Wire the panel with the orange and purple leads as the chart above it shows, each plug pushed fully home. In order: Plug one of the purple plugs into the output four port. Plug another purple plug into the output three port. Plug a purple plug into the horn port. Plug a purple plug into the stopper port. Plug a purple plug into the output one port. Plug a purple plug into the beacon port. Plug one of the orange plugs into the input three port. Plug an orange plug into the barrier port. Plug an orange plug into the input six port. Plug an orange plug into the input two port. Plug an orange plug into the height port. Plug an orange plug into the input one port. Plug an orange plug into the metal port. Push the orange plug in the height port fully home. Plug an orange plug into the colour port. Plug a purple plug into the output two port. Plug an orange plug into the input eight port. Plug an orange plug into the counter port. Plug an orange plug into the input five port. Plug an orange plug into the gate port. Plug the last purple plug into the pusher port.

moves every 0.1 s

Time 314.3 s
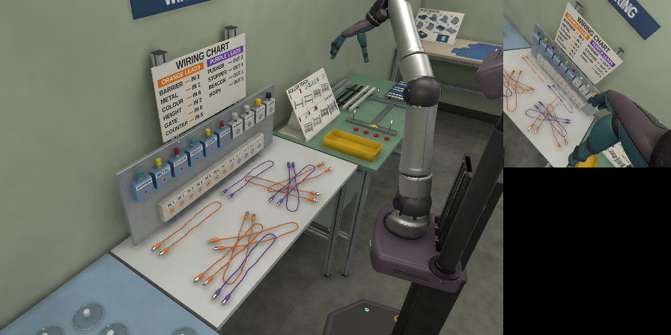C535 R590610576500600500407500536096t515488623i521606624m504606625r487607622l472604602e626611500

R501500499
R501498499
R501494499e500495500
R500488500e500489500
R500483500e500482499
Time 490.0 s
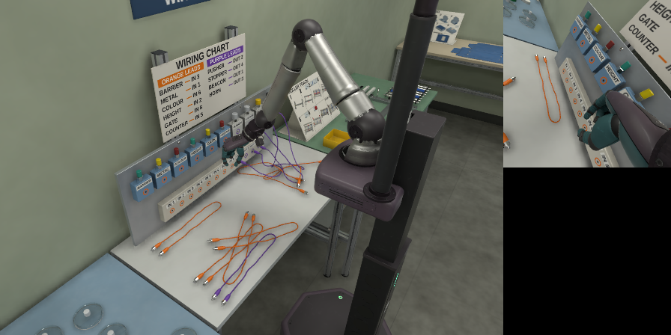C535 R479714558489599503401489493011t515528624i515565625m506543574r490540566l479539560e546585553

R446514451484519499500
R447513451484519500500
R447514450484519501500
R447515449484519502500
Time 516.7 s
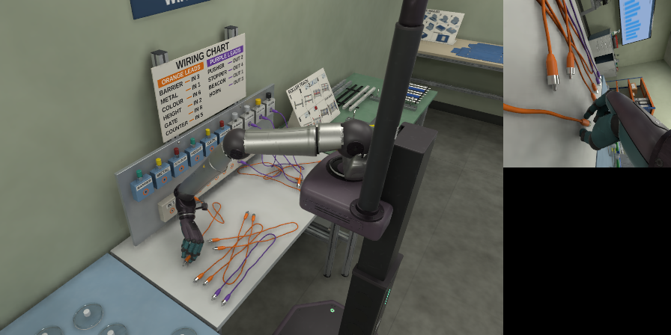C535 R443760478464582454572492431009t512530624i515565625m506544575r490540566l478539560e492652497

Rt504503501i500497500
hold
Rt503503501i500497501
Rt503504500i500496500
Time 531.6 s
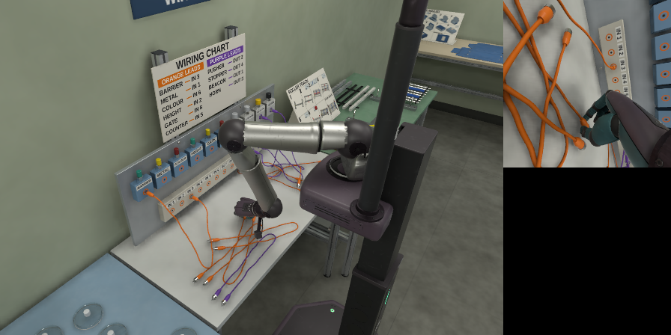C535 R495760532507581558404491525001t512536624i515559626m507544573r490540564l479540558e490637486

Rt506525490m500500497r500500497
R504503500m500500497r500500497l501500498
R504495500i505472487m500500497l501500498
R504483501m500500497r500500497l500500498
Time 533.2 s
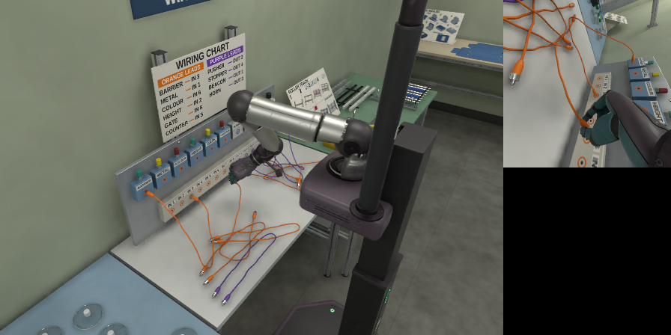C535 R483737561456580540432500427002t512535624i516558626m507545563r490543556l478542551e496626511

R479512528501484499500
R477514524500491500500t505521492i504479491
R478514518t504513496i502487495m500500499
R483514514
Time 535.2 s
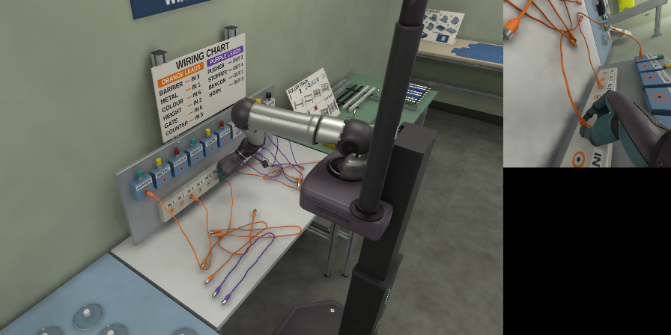C535 R470743574455583532443500418002t513535624i516559626m507545562r490543556l478542551e498637519

R495499507t501519493i503480492
R495500505t501522492i503478491
R493500505t501524491i505476490
R493499505500500501500t501526489i504473488
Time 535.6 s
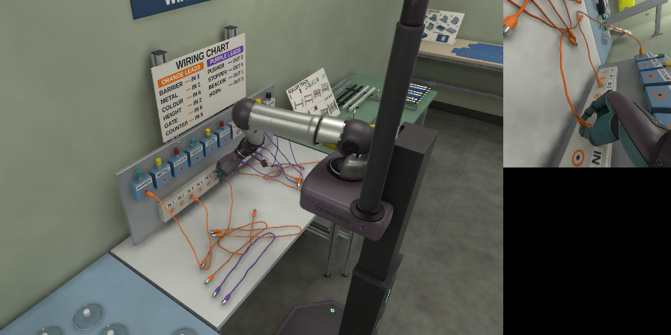C535 R469743574455583532443500418001t514535624i517558626m507545563r490543556l478542551e498638520

R493498505i501474488
R495498506i505473488
R497500505
R496500504
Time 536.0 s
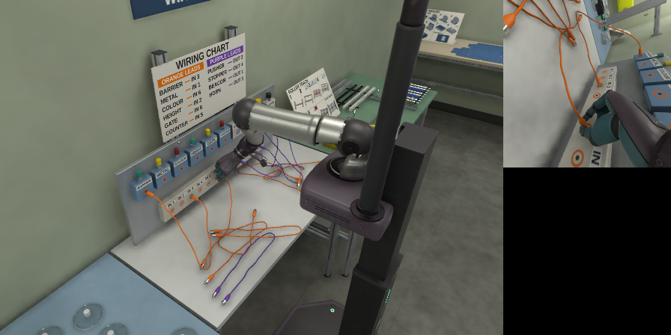C535 R469743575455583531443500418001t514536624i516559626m507545563r490543556l478542551e498638520

R496500503
R498499501
R501500500
R501500500
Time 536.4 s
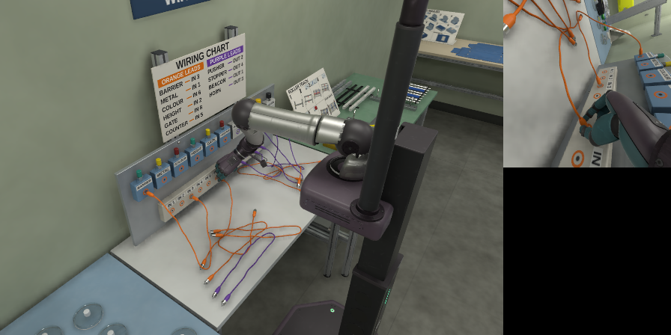C535 R469743575454583532443500418001t513536624i516559626m507545563r490543556l478542551e498638520

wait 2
Rt500519493i504478491
Rt500506498i501492498
Rt500499500i500501500
Rt500497500i499503500
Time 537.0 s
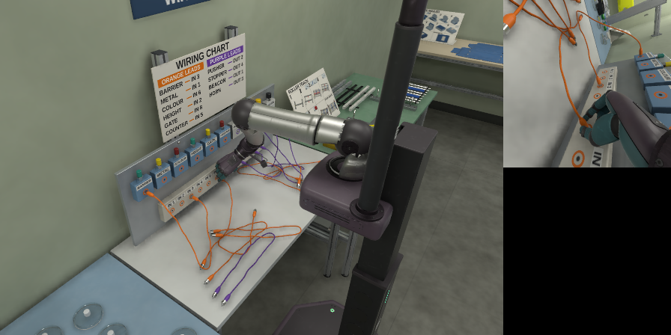C535 R469743574454583532443500418003t513535624i516560626m507545563r490543556l478542551e498638520

Rt500495500i499505500
Rt501492500i499507499m500498503r500500503l500499504
Rt502495500i500505499m500498505r500499504l500499503
Ri500502499m499499507r500498507l501498506
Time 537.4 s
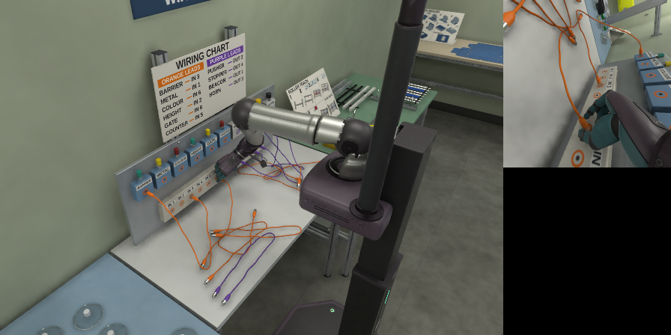C535 R468743575454583532443500418012t514528624i515566626m507543566r490542558l478541554e498638520

Rt501500500r500499504l500499503
Ri500499500r499500504l500500503
R503497499m500500502r500500502l500500502
R507491495m500500502r500500502
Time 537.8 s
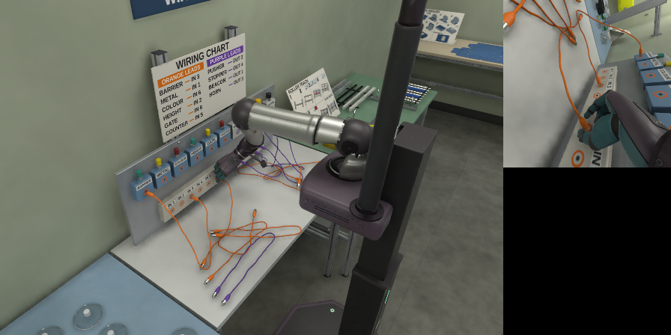C535 R468743575454583532443500418012t515528624i515567625m506543570r490541564l478540558e498638520

R512484490m500500502r500500502
R517477480i500499500m500500502r500500502l501500501
R519474469500499500500m500500502r500499501
R514479452499497501500m500501502e490477468
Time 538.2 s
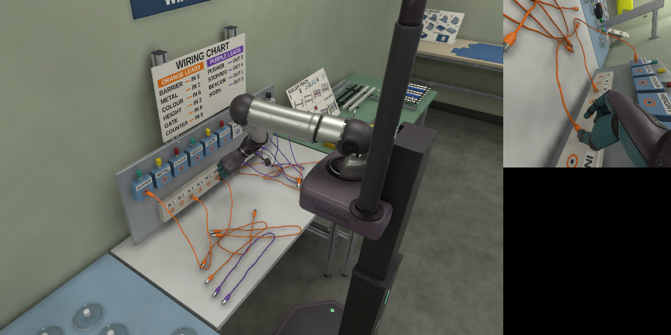C535 R473737569454583532443500418012t515528624i515566625m506543573r490541566l479539559e497631516

R506487438498495501500
R500496429498493502500
R499499427498493502500
R500501428498493502500
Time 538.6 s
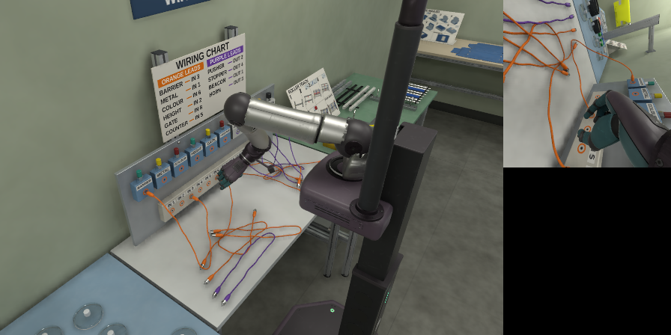C535 R474734547450582528448498414012t515528624i515566625m506544574r490540566l479540559e493625503

R501501430497493502500
R501499430497492502500e496491461
R500498430497492502500
R499504436498493501500
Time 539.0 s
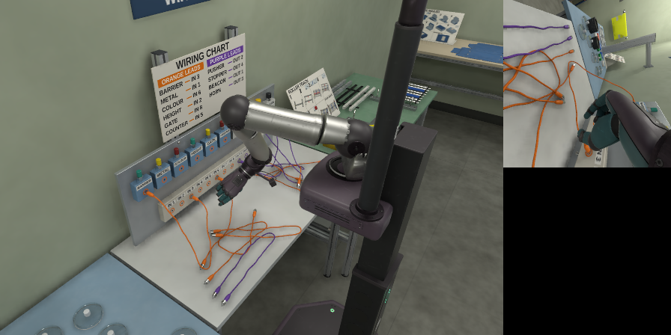C535 R474734522446582521456494410012t515528624i515566625m506544574r490540566l479540559e492621489

R500512446498495501500
R501523463499496501500
R503530477
R503532489
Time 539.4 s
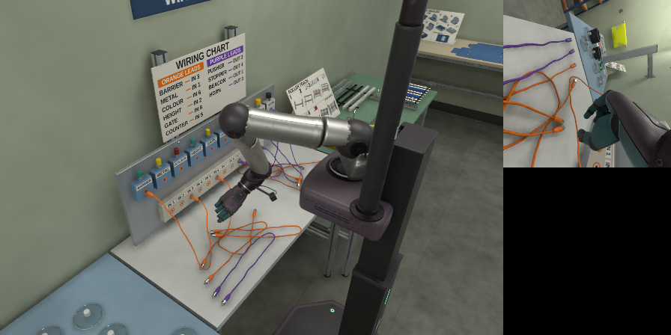C535 R474740507445581517461493408012t515528624i515566625m506544574r490540566l479540559e491624483

R503529495499499500500e496528501
R502519499e498521502
hold
hold
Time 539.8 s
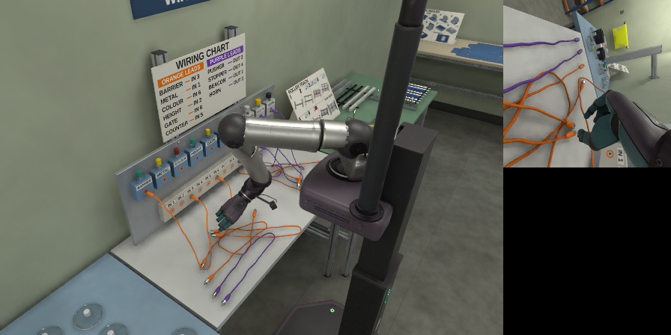C535 R474748506445582516462492408012t515528624i515566625m506544574r490540566l479540559e490632483

hold
hold
R500505500500501500500
R497512500500502500500
R494520500500503500500
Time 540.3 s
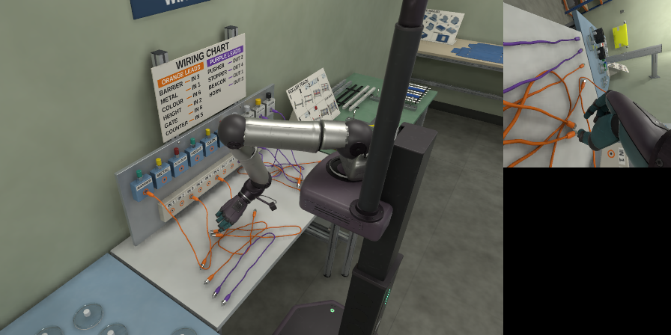C535 R474750505445582516461492408012t515528624i515566625m506544574r490540566l479540559e490633484

R492524500500504500500
R494524499
R497521499
R500516501
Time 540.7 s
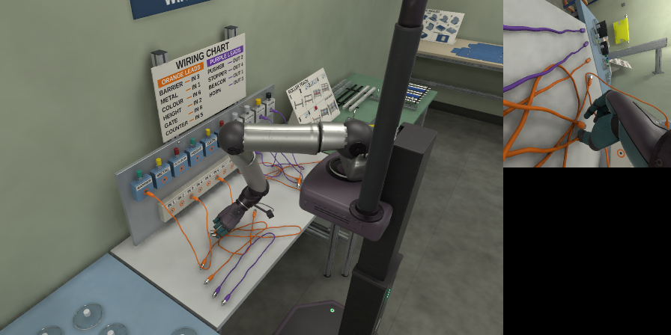C535 R471758505445582518458492410012t515528624i515566625m506544574r490540566l479540559e490639485

R502511503
R502506503
hold
Rt503499501
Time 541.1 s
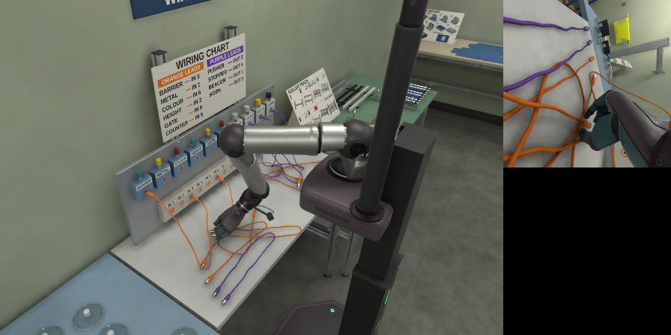C535 R472760506445582518458492410010t512530623i515566625m506544574r490540566l479540559e490642486

R501502501500501500500t504498501
hold
R501502500500500500500t505496502
hold
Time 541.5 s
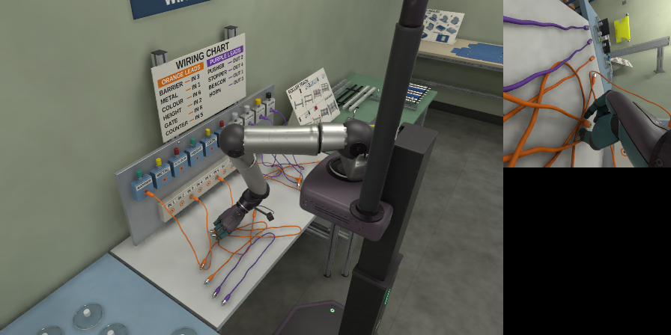C535 R472760506445582519457492410009t512530624i515566625m506544574r490540566l479540559e490642486

Rt503502501i500495500
Rt503504500
Rt503505500i500495500
Rt503505500i500494500
